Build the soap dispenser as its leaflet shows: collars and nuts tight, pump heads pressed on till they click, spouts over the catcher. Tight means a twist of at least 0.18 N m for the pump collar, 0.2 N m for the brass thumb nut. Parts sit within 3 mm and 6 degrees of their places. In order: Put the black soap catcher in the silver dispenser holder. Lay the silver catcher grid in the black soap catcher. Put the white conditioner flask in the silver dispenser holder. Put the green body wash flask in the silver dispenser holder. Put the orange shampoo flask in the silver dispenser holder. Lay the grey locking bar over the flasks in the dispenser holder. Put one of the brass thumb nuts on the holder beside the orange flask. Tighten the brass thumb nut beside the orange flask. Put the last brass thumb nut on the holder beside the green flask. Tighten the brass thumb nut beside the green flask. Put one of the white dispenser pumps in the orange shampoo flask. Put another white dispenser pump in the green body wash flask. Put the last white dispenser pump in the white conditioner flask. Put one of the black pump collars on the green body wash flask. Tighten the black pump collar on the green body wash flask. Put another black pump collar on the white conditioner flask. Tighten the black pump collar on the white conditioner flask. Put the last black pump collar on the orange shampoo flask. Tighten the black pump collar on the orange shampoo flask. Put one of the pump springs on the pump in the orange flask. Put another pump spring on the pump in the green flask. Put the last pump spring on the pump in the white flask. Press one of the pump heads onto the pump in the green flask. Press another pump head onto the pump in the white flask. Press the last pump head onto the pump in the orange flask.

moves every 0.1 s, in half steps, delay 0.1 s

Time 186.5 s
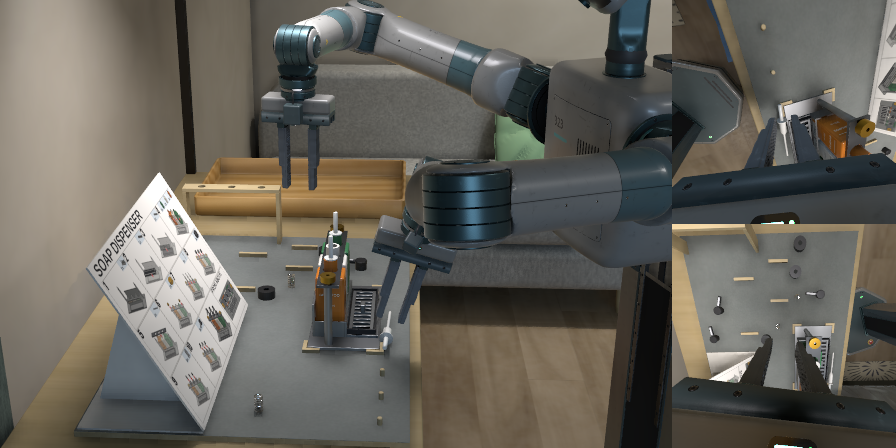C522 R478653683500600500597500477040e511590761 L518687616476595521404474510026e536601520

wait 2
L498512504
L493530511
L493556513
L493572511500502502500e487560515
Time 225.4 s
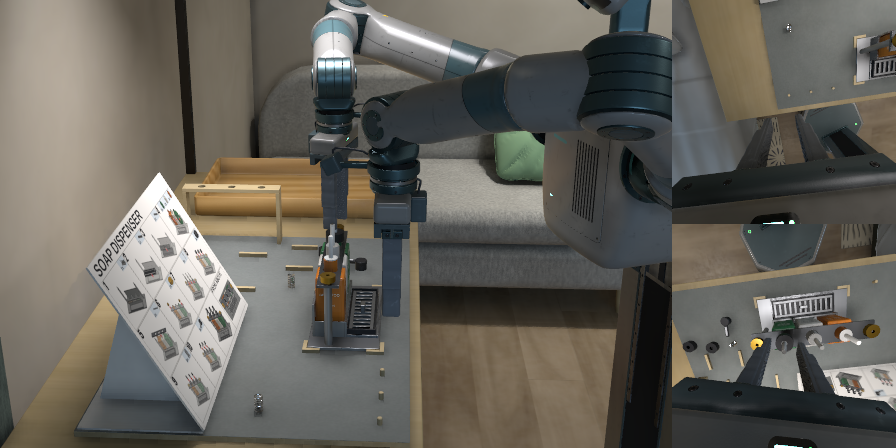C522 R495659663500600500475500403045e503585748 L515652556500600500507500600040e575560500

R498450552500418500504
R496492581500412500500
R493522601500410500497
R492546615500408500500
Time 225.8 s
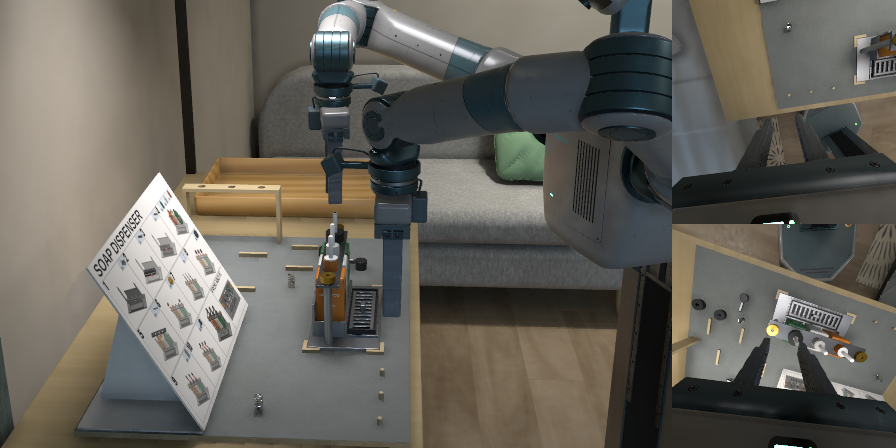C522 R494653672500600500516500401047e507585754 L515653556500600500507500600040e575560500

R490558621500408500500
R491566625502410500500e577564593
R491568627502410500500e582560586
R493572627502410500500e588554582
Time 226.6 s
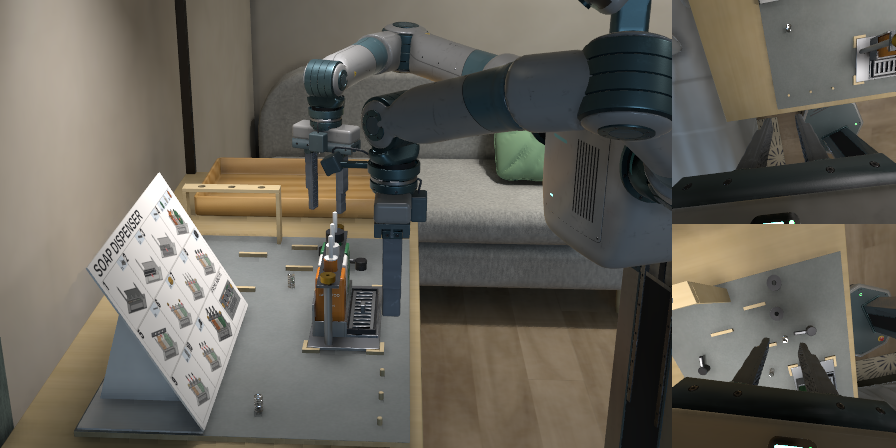C522 R490675712500600499593500462051e533606783 L515652556500600500507500600040e575561500

R498558556502446500500
R500552526502466500500
R501546510502480500500
R502532502
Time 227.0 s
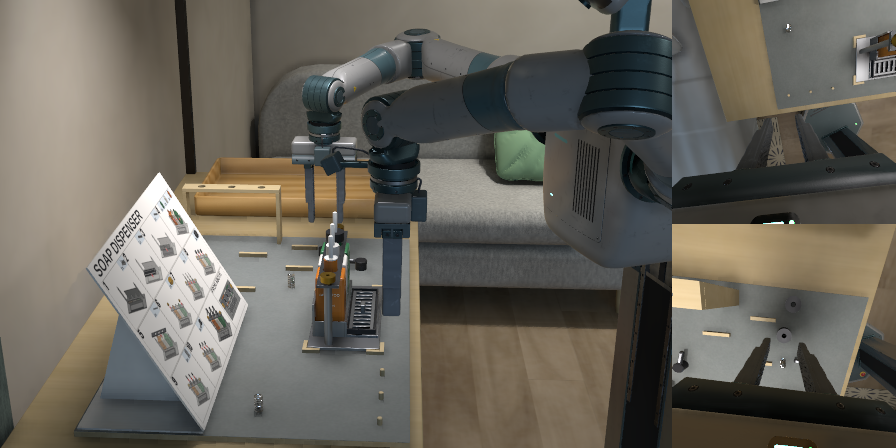C522 R489686721501600500600499491048e541610788 L515652556500600500507500600040e575561500

R502516500500496502500
hold
hold
hold
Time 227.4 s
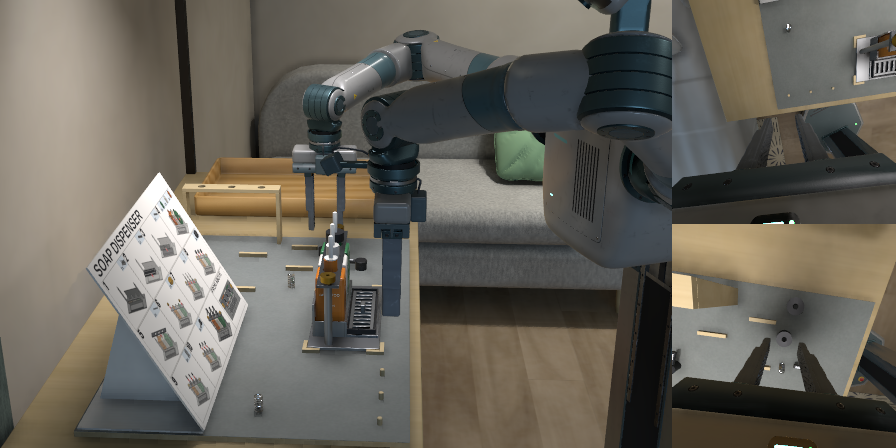C522 R489689722500600500600500494048e541611788 L515652556500600500507500600040e575560500

hold
hold
R502496496
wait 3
R504510498
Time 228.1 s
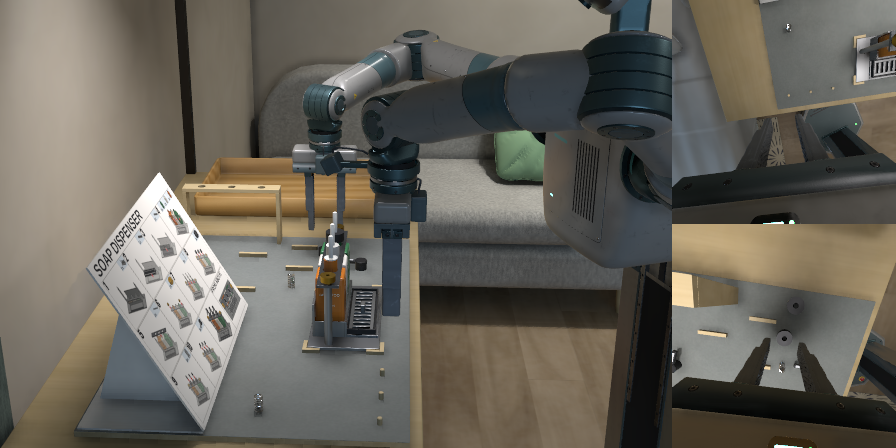C522 R489689721500600500600500494048e541611788 L515652556500600500507500600040e575560500

R504524500
R504548500
R504566500
R502568498
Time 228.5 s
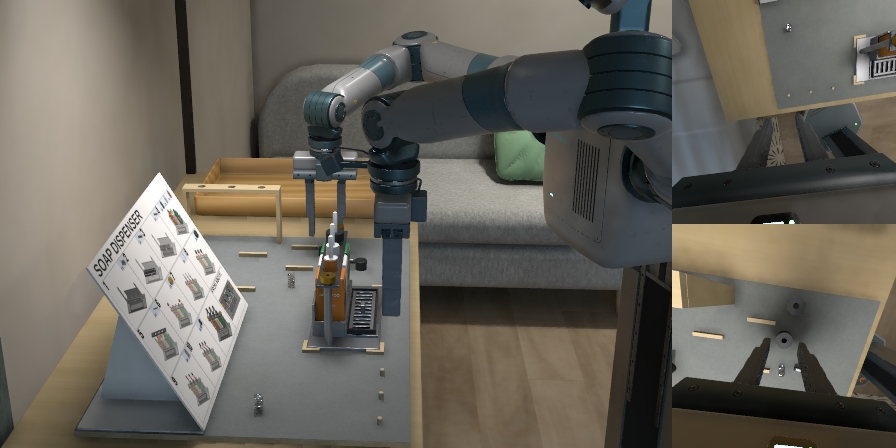C522 R489695721500600500600500494048e540612788 L515652556500600500507500600040e575560500

R504558500
R502534500
hold
hold
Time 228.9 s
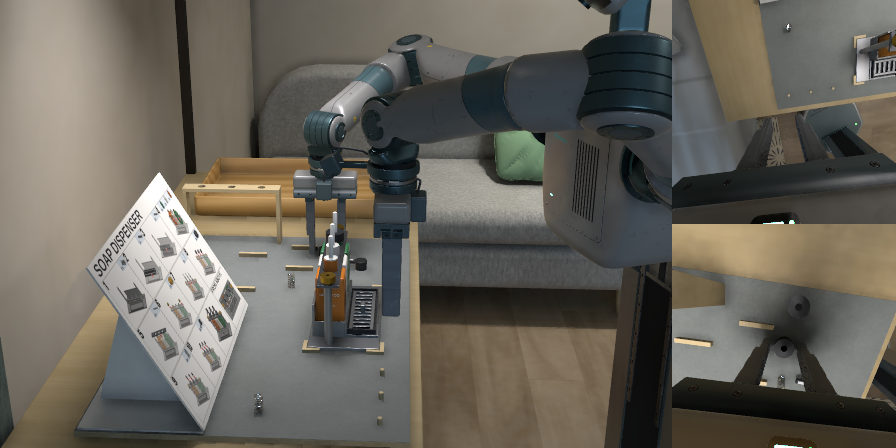C522 R489703721500600500600500493048e539614787 L515653556500600500507500600040e575560500

hold
R502498498500500500460
R502498498500500500460
R502498498500500500460
R502498500500500500490
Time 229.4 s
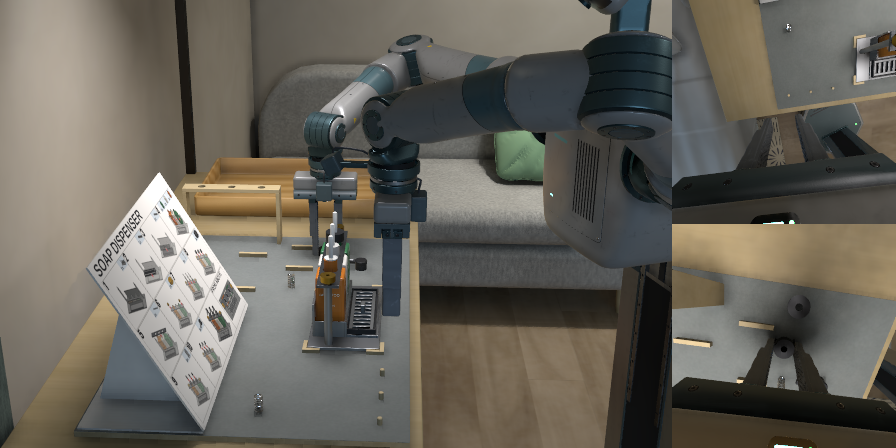C522 R489703721500600500600500493032e539614787 L515652556500600500507500600040e575560500

R502498500500500500490
R502498500500500500490
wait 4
R504476498
R504454498500494500500
R502426498500472500500
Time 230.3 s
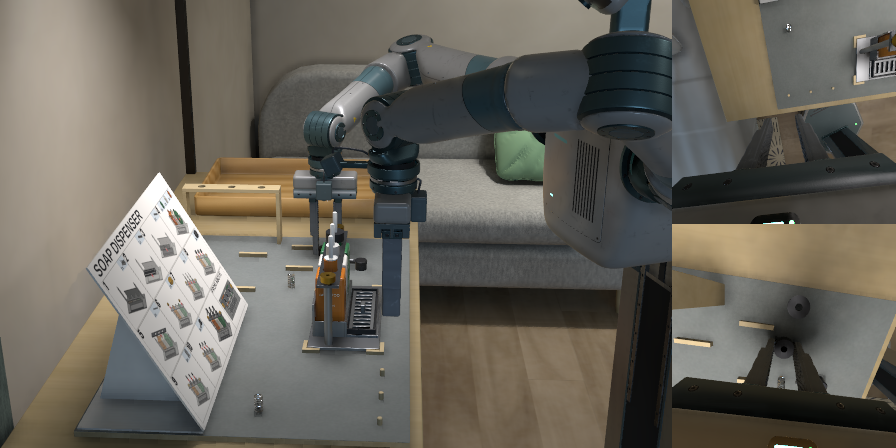C522 R489702721500600500600500494032e539614787 L515653556500600500507500600040e575561500

R504412498500448500500
R503408490500428500500e496476498 Le496504500
R504412478502418500500
R503418462502416500500
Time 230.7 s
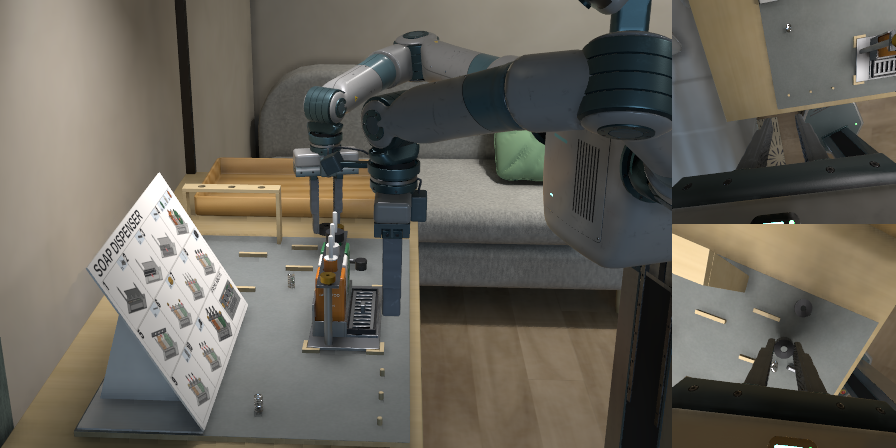C522 R489686720500600499596500528032e541610788 L515652556500600500507500600040e575561500

R502426448502414500500
R503434436500414500500
R505438425500414500500
R506442421500414498500
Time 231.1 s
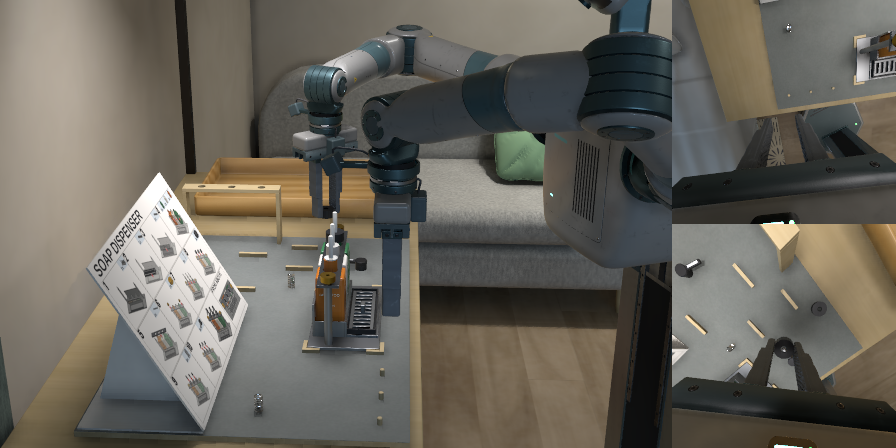C522 R490675711500600500572500570032e534606784 L515653556500600500507500600040e575561500

R506444417500416500500e432462447
R506446413500416500500e432458443
R506448411500416500500
R506448409500414500500
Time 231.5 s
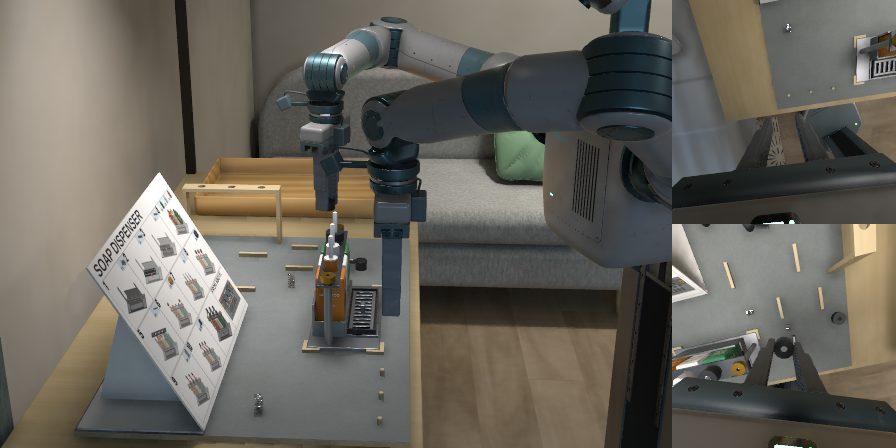C522 R490668699500600500537500593032e526602778 L515653556500600500507500600040e575561500

R508450411500414500500
R508450411500414500500
R508450411500414500500e441462430
R508450411500414498500e443462426
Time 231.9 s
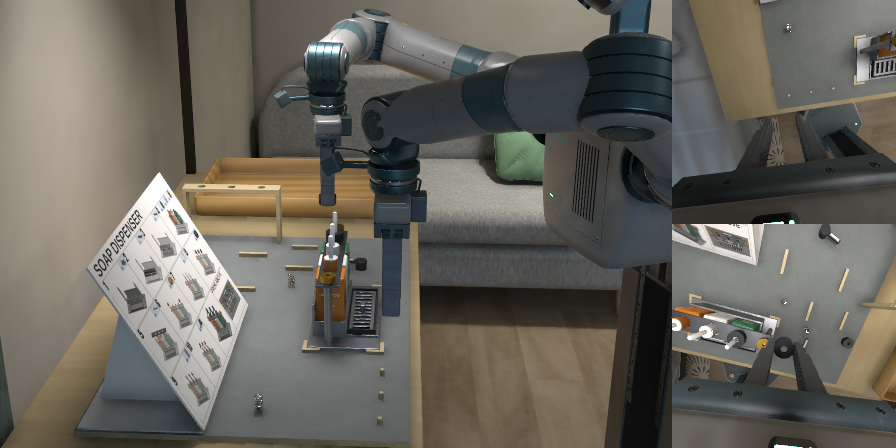C522 R491659683500600500482499598032e513595764 L515653556500600500507500600040e575561500

R506450409500416500500e444462422
R506450409500416500500e448464421
R506450411498416500500
R506450411498414500500
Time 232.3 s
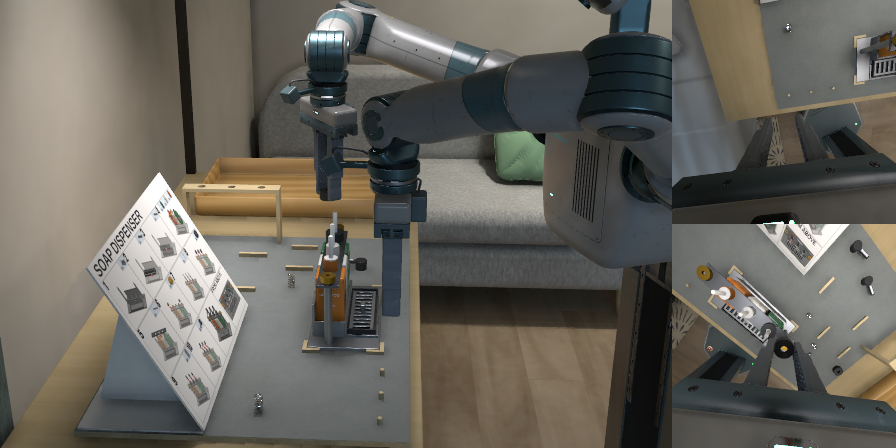C522 R492651668500600500439500579032e504588751 L515653556500600500507500600040e575561500

R508452411500414500500
R506456411500414500500
R506462413500418500500e462480412
R505476427500430500500e471484428
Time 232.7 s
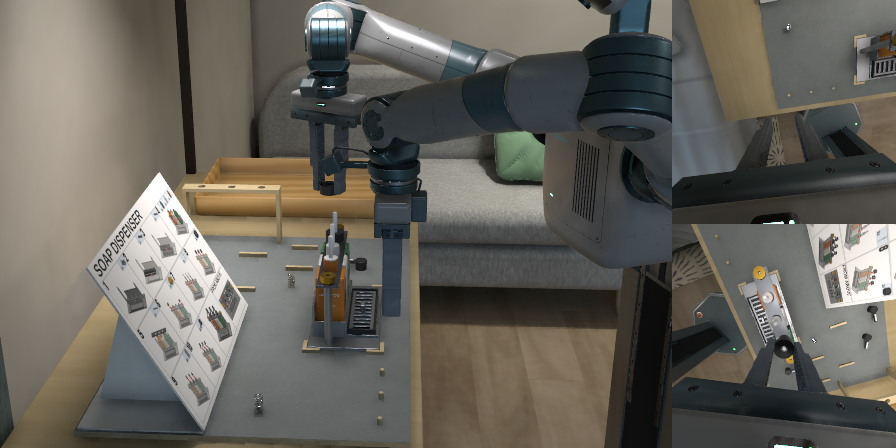C522 R492644654500600500409500541032e498585738 L515653556500600500507500600040e575561500

R504488446498448500500e480490445
R506496468498468500500e486504469
Re493504484
hold
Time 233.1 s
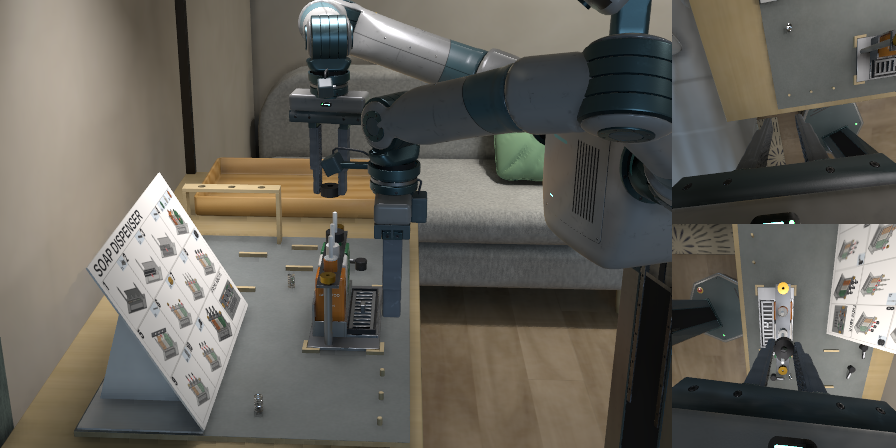C522 R493642646500600500402500519032e495583731 L515653556500600500507500600040e575561500

hold
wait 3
R502500502
R502500504
hold
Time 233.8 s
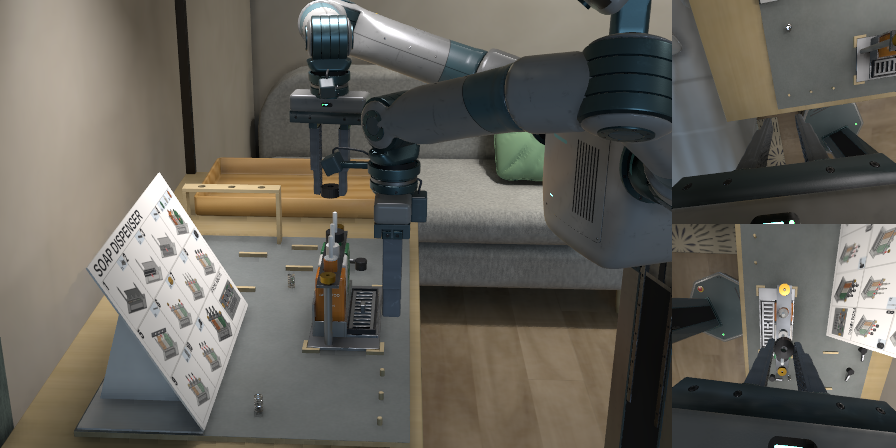C522 R493642646500600500402500518032e495583731 L515653556500600500507500600040e575561500

hold
hold
hold
R505524508
R505550516
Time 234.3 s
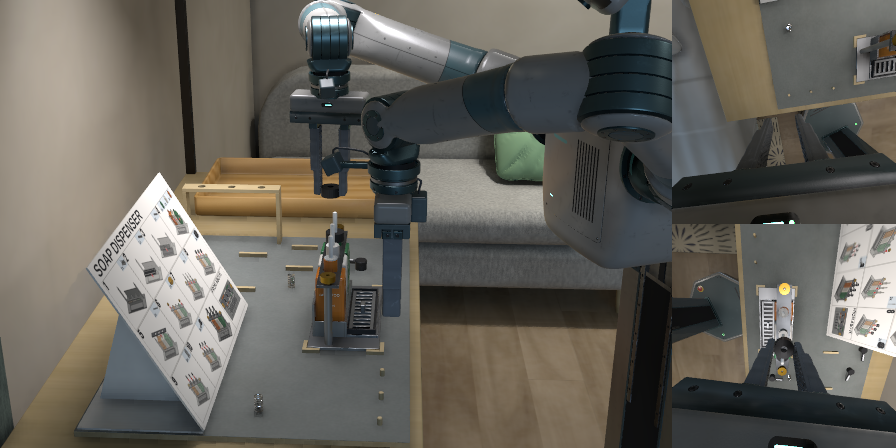C522 R493642647500600500402500518032e495583731 L515653556500600500507500600040e575561500

R505574516
R505578512
R504562506
R504542502
